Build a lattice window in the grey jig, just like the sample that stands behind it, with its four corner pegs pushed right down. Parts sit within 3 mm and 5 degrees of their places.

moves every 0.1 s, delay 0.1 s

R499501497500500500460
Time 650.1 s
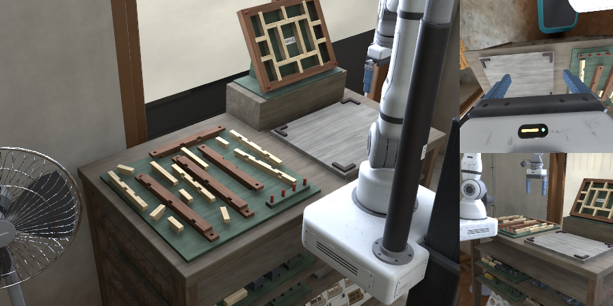C532 R611660610502600502421502439110e606557516

R503501498500500501460
R498507496500500501460
R488514492500500500460
R480520489500500500460
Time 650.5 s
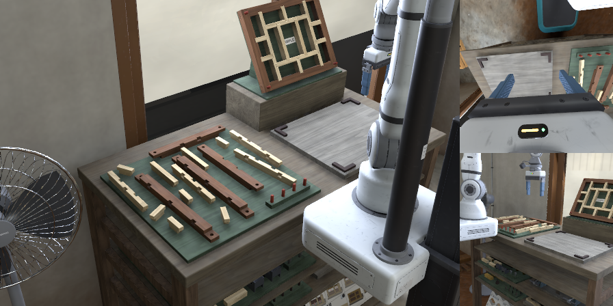C532 R609662609502600502421502438090e606557516

R473526488500500501460
R467529486500499501462
R463531484
R461531483
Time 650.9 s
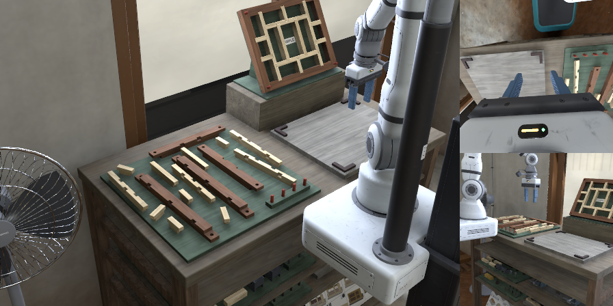C532 R595674604502600502422503438054e606557518

R460530483
R459529483
R458528483
R457527483
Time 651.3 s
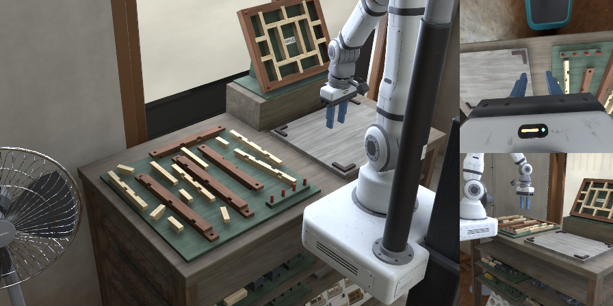C532 R578687597502600502422503438039e603557524

R456525482
R455524482
R453523482
R452522482499499501500
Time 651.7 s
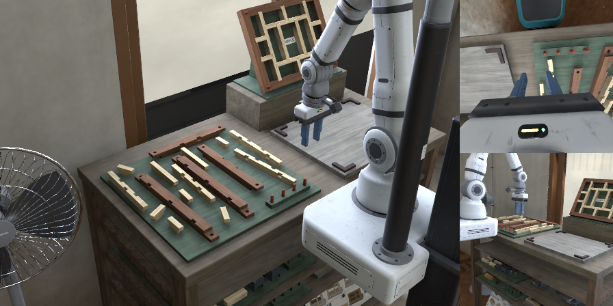C532 R559698590502600502422502438039e595559534

R451520482
R451519481
R450518481
R449516481
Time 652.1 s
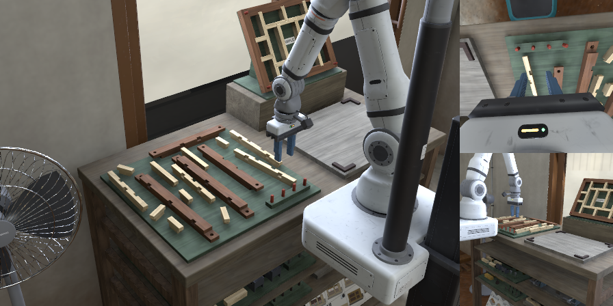C532 R539706583502600501422502437039e581563540

R448514481
R448512480
R448510480500499501500
R447508480
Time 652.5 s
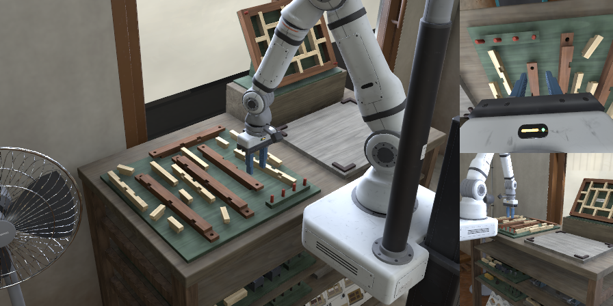C532 R518712575501600500423501437039e566569541

R447506480
R446504479
R447502479
R447501479
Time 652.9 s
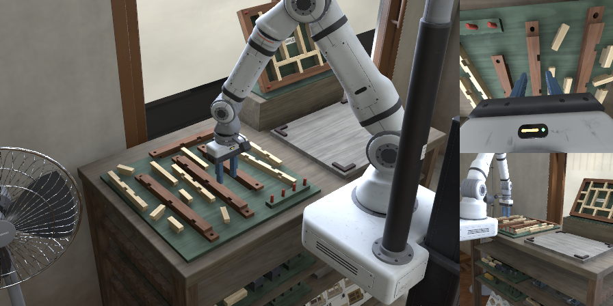C532 R496714567501600500423501436039e553575537

R447502480
R448503480
R452505481
R458508482
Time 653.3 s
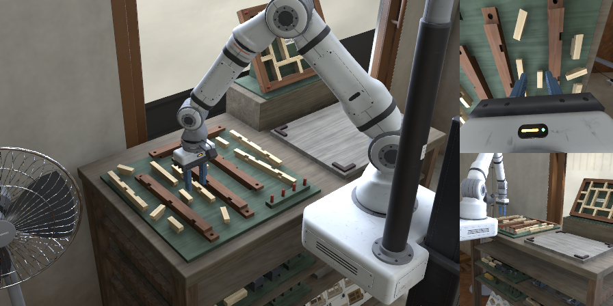C532 R475715559501600500423501436039e542582533

R470513487501499501500
R484519492
R495519497
R499514498
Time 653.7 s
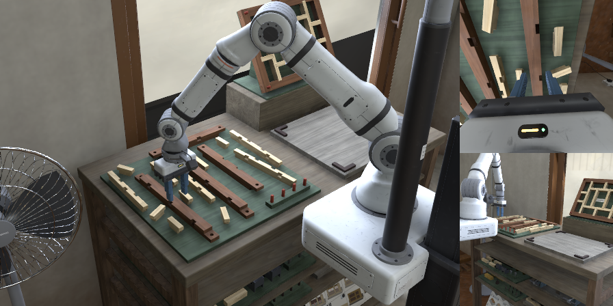C532 R464721555500600501424501435039e534589531

R500508498
hold
hold
hold
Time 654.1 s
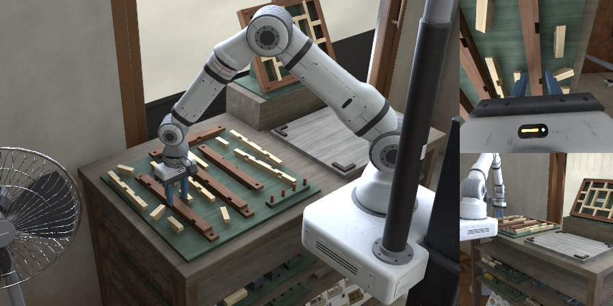C532 R464724555500600500424500435039e532592531

hold
hold
R500501496
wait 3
R500501499
R499502500
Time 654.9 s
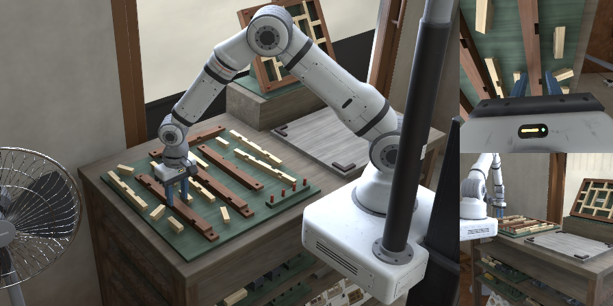C532 R464724555500600500424500435039e532592531

R499505500
R500508500501501500500
R500511499
R500513498
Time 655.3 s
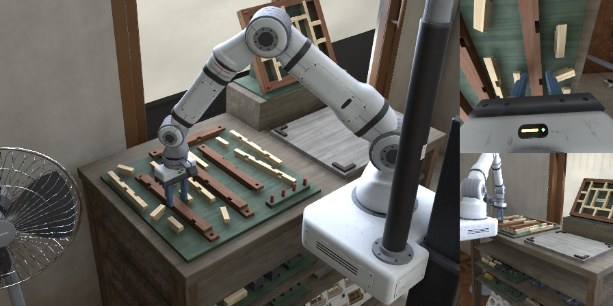C532 R464726556500600501423500436039e531593532

R500513498
R500512498
R500509498
R500506498
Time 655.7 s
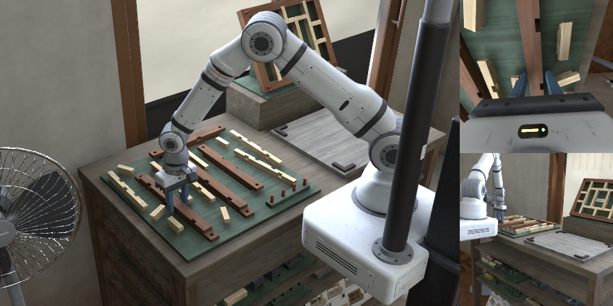C532 R464731556500600501423500436039e529596532

R500504498
hold
hold
hold
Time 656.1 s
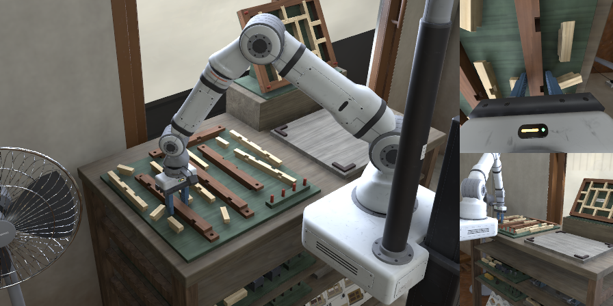C532 R464732556500600501423500436039e528597533

R500500498500500499461
hold
hold
hold
hold
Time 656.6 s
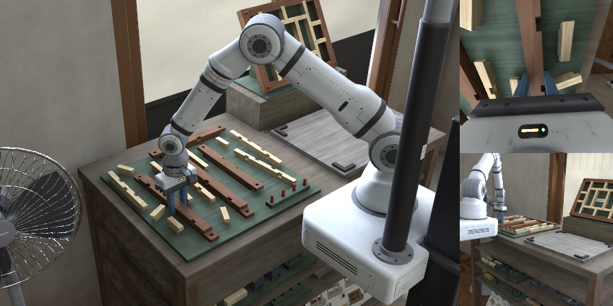C532 R464732556500600500423500436030e528597533

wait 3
R500493498
R500484498501501500500
R503472500
R509466503501503500500
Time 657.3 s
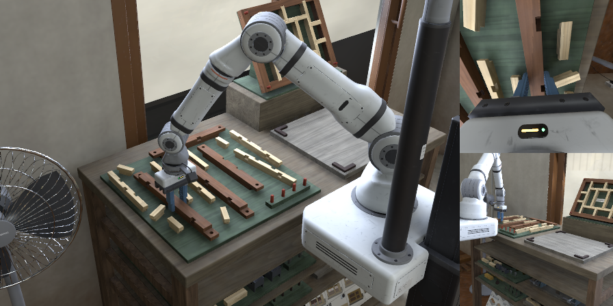C532 R464729556500600500423500436030e529595532

R523468510501507500500
R539475516501511500500
R548484521500514500500
R550492522500515499500
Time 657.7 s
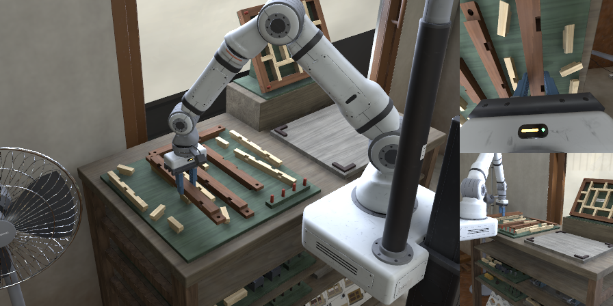C532 R473717561500600501418500443030e540584533

R551497522501515499500
R551499522501514499500
R551500523501514500500
R551500523501515500500
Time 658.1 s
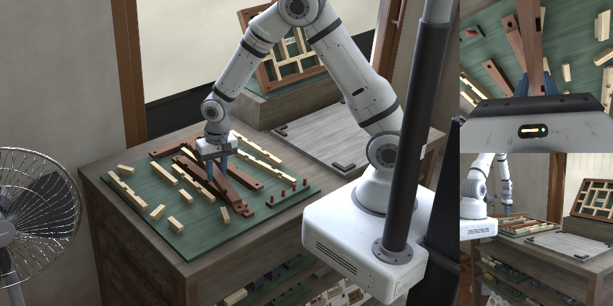C532 R495714571500600500407500462030e552576539

R551500523501515499500
R551500523500515499500
R552500523500515499500
R552499523501515500500
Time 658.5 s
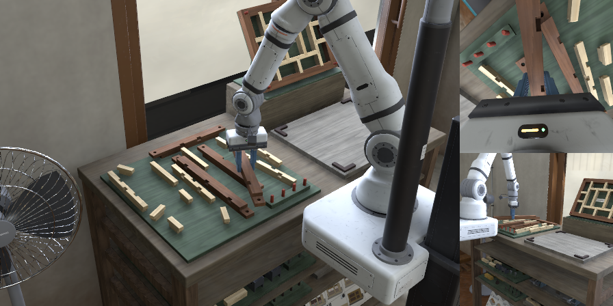C532 R516715582500600500401500483030e562572545

R552500523501514499500
R551500524501514499500
R552500524500515499500
R552500524500515500500
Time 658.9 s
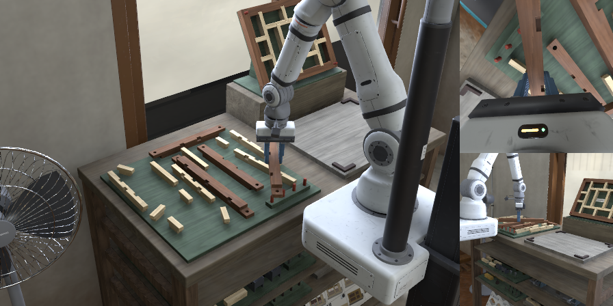C532 R538715592500600500400500504030e573569551

R553499524501514500500
R553499524501514500500
R553500524500515499500
R553501525500515500500
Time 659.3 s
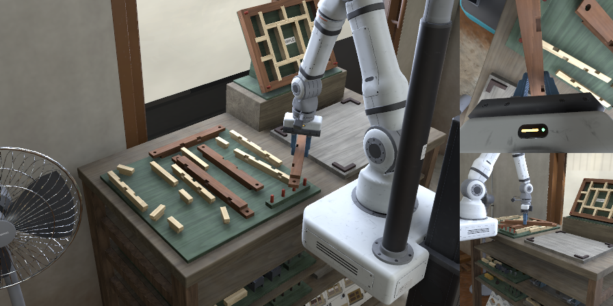C532 R559714603500600501403500525030e585568557

R553500526500514500500
R553500525500514500500
R554500525500515500500
R554500525500515500500
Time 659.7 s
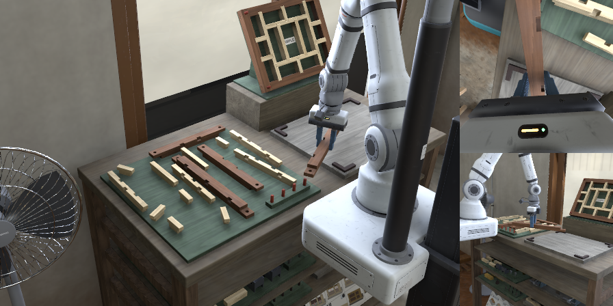C532 R580714613500600500411500545030e596569563

R554501525500514500500
R554502525500514500500
R554504525500515500500
R553506525500514500500
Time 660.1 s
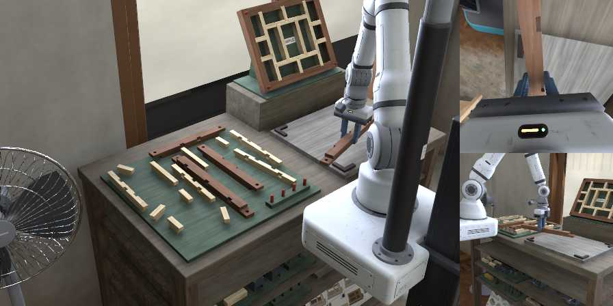C532 R602715624500600500423500563030e608572568

R547510522500512500500
R540514518501510500500
R527519512501507500500
R515521506500504500500
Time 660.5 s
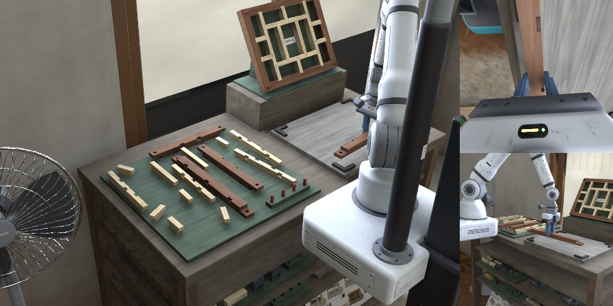C532 R621718633500600500436500577030e618578575

R506518502
R502512500
R501506499
hold
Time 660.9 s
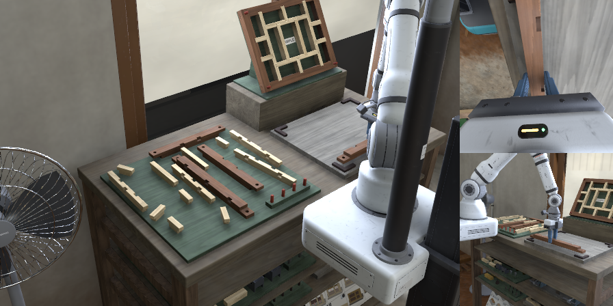C532 R624725635501600500439501579030e621583581

R502500499
hold
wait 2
R502500499
R503500499
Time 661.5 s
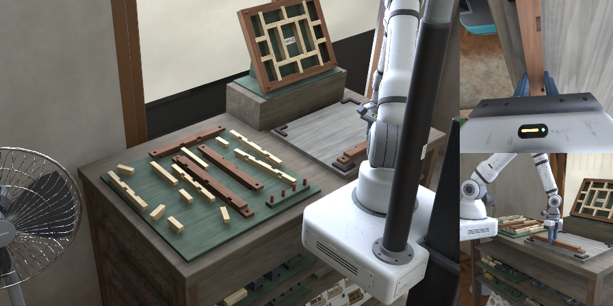C532 R624726635501600500439501579030e621583581

hold
hold
hold
hold
R503501498
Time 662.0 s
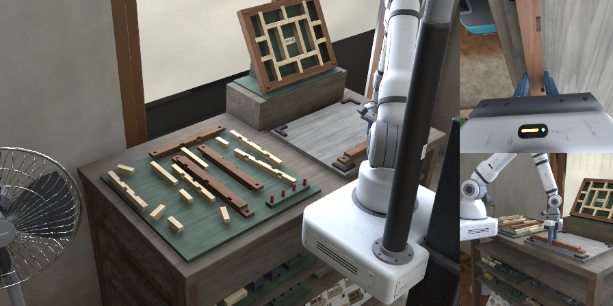C532 R625726635501600500439501579030e621583581

R504502498501500501500
R503503498
R502504499
R502504499
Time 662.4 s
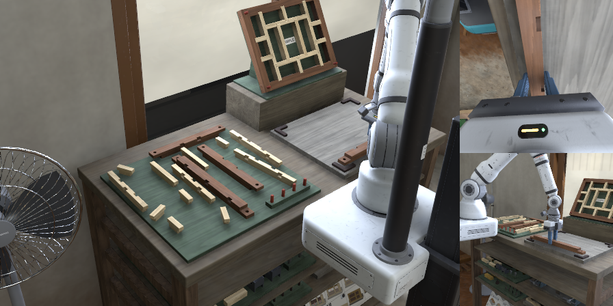C532 R625726635501600501439500579030e621584581

R501504498
hold
R500502497
R500503498
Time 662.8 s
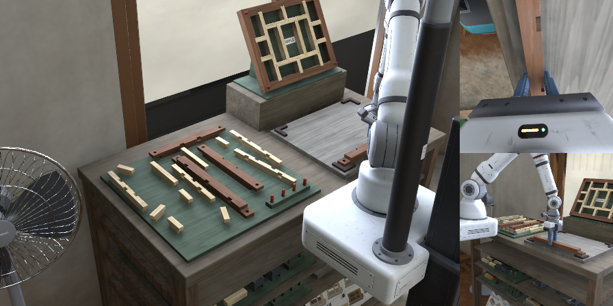C532 R625728635501600501439500579030e622585582

R501505497
R502506497500500501500
R502506497
hold
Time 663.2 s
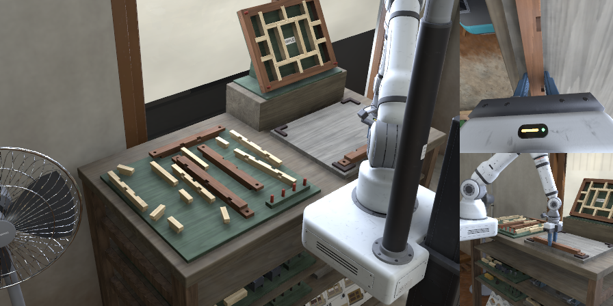C532 R625729635500600501438500579030e622585583

hold
R502501498499500501514
R502501498499500501507
R502501498500500501500
hold
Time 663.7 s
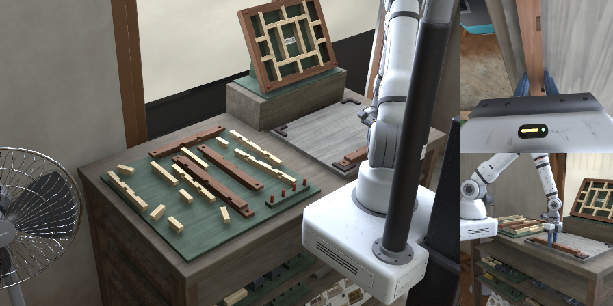C532 R625730635500600500438500579031e622586584

hold
R501501499
hold
hold
R501492498500500501503
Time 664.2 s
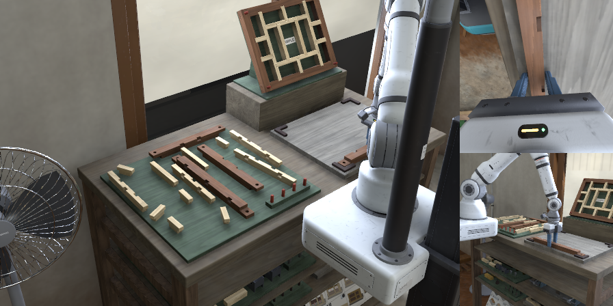C532 R625730635500600500439500579037e622586584

R500483498
R495474496500498501500
R487470493500495501500
R472473488500490500500
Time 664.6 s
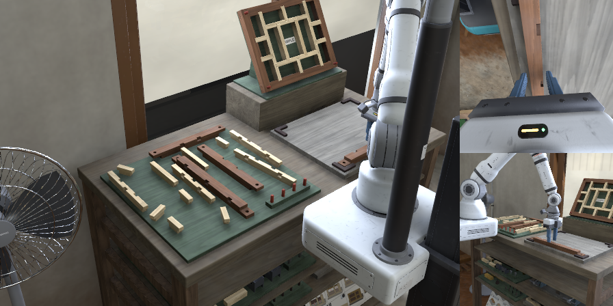C532 R624722634500600500437500578040e621582579

R458480482500485500500
R450489479500482501500
R448495479500482501500
R448498479499482501500
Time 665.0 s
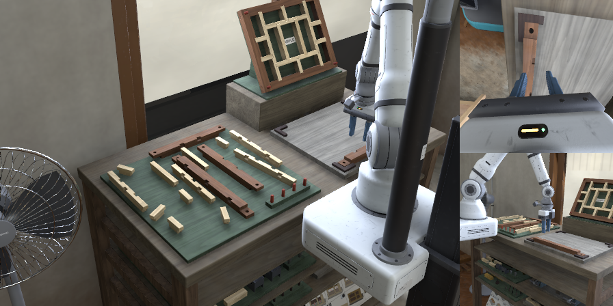C532 R605714627501600501422500563040e611574570

R448500479499482501500
R448500479500482501500
R447501478500482501500
R447500478500482501500
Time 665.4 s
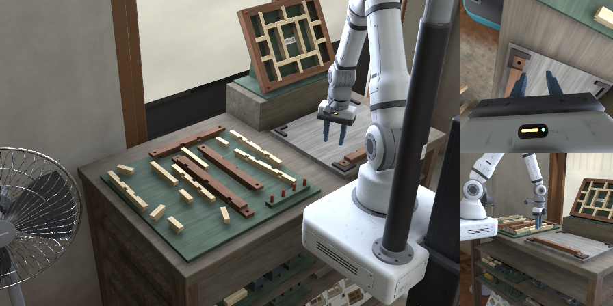C532 R583714618501600500409501541040e599571565

R446500479500482501500
R446501479500482501500
R446501478500482501500
R446501478499482501500
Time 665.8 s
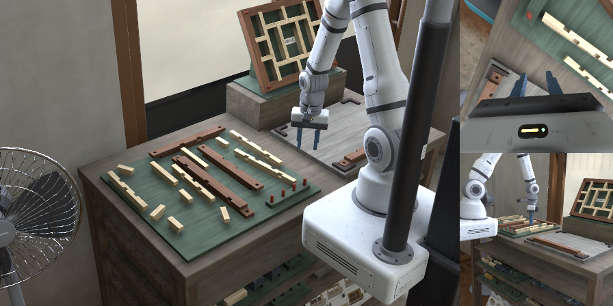C532 R561714609501600501401501516040e587570560

R446500478499482501500
R446501479500482501500
R445501479500481501500
R445500478500481500500
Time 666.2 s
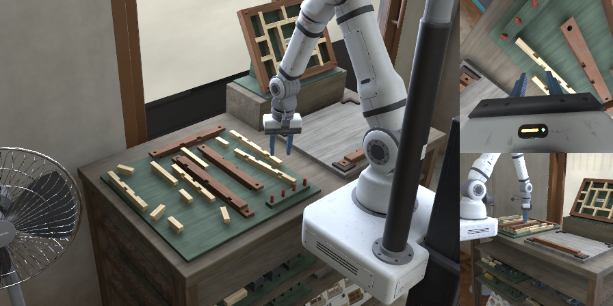C532 R538714601500600501401500490040e575571555

R445500478500482500500
R445501478500482501500
R445502478500482501500
R445503477500482500500
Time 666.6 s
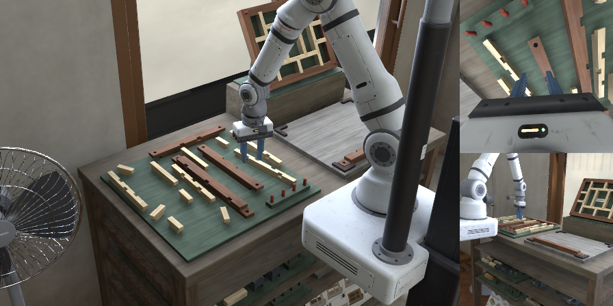C532 R516714592500600500407500463040e564573550

R446505478500483500500
R451508480500485500500
R460511483500487501500
R475517488500492501500
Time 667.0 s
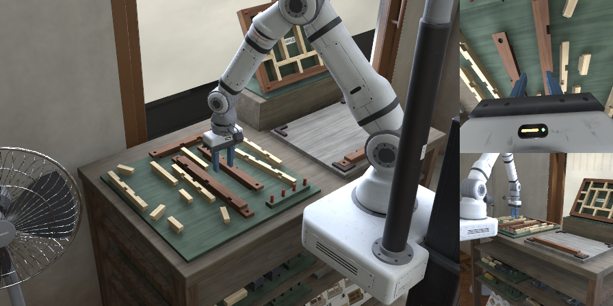C532 R495717584501600500418501443040e552579546

R489521494500496500500
R498519497
R500512498
R500506498
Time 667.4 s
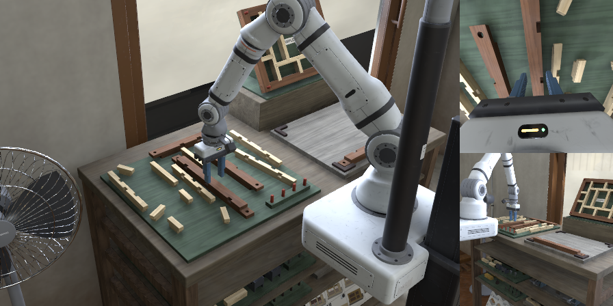C532 R490724581501600500422500438040e545584547

hold
hold
hold
R501500498501500500500
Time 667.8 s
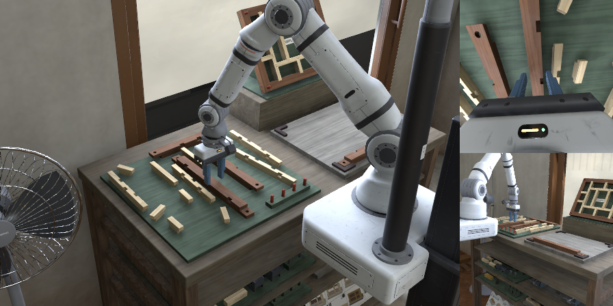C532 R490725582500600500422500438040e544585547

hold
R501502498
R500506498
R500510498
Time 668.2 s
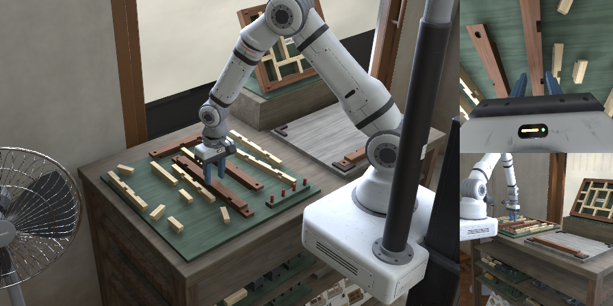C532 R490725582500600500422500438040e544585547

R500514498
R500515498
R500513498
R500509499
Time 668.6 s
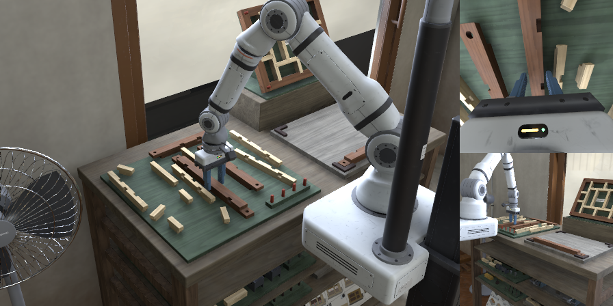C532 R490731582500600500422500438040e541588549

hold
hold
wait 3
R500501497
hold
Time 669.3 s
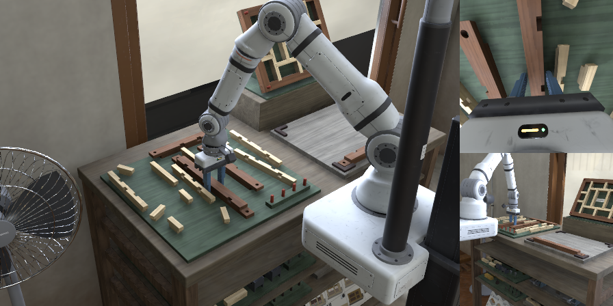C532 R490732582500600500422500438040e540590549

hold
R500501498
hold
R500501498501500500460
hold
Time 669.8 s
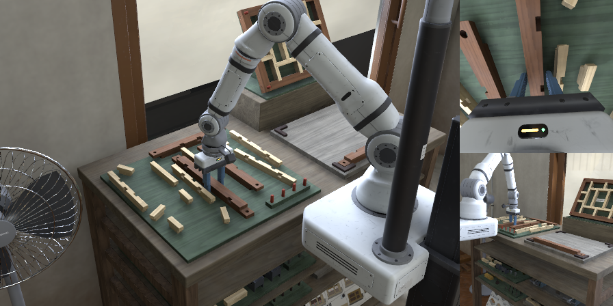C532 R490732582500600500422500438040e540590549

hold
hold
hold
hold
R500492498
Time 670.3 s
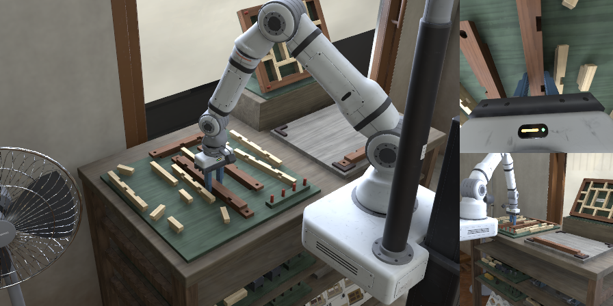C532 R490732582499600501422500438030e540590549

R500483498
R503472500
R507467504500497500500
R518469516500492499500
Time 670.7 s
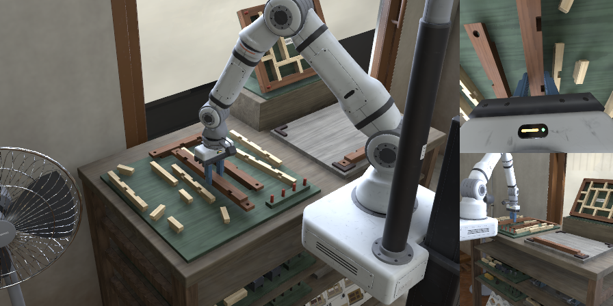C532 R490724582499600501422500437030e544586547

R530476527500488499500
R538486535500485499500
R541493537500484499500
R541498537500484499500
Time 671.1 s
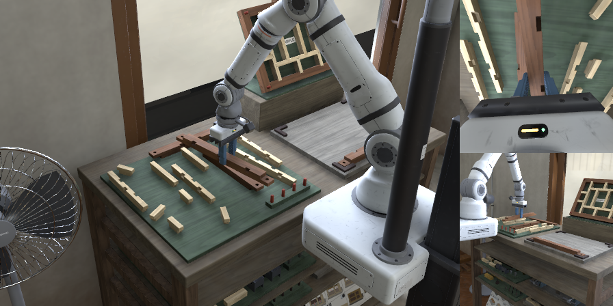C532 R502715595499600500435500424030e555579550

R541501537500484499500
R542502537500483499500
R542502536499483499500
R541502535499483499500
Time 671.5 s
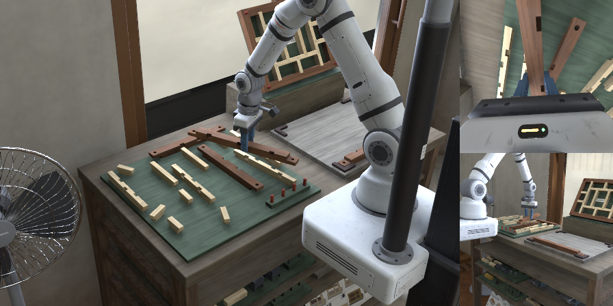C532 R518714613499600500455500411030e563578559

R541503535499484499500
R542503535500484499500
R543503535499483500500
R542503534499483500500
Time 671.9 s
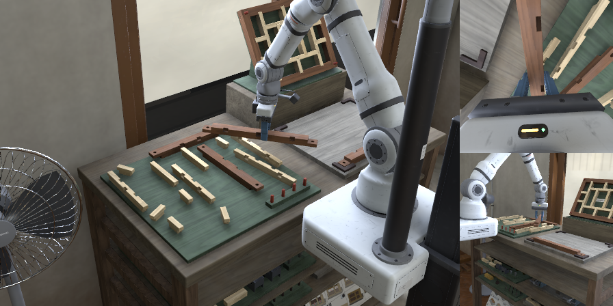C532 R534714630500600500478500403030e571580568

R542503533499483499500
R542504532499483499500
R542504532498483500500
R542505532498484500500
